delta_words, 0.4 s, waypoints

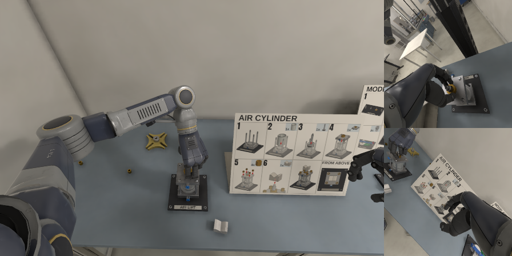R 377 378 199, 0 100 0, -26 0 97, 34, tips 15 22 125, 23 71 125, 6 71 125, -10 41 66, -21 39 60. L -12 533 334, -1 100 -1, -32 0 95, 20, tips 15 -26 124, 24 -61 125, 6 -60 125, -11 -43 56, -22 -42 51. Base. Head 15 45. Camera 668, 0 71 70, 100 0 0

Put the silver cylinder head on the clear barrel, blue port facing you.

R right 0 close 1t500500500i500500500r500500499l500500500 L down 8 tipaway 0 close 15t500484495i498506498m500508496r500500500l501500500 B500500500 E500499
